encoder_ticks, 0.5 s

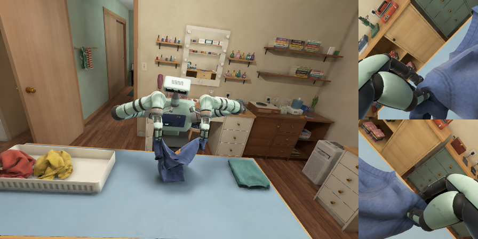R joints 110 52 -48 94 114 -126 102, 595 -107 1082, 0 0 -100, 100 3 0, 0, tips 15 38 102, 19 49 106, 5 45 104. L joints 130 66 -79 101 118 -100 95, 571 127 1082, 0 0 -100, -100 1 0, 0, tips 16 -38 103, 19 -49 105, 3 -40 103. Torso joints 129. Base. Camera 1306 -98 1514, -91 11 -41, 7 99 11
3296,2644,1500,3114,3344,612,3213,0,15,38,102,19,49,106,5,45,104,3525,2800,1154,3202,3385,908,3134,0,16,-38,103,19,-49,105,3,-40,103,129,0,0,2048

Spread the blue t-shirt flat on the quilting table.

3442,2671,1467,3063,3493,523,3269,0,18,70,81,16,22,90,4,34,98,3638,2790,1157,3116,3507,799,3133,0,19,-70,80,15,-22,90,4,-32,98,130,0,0,2048
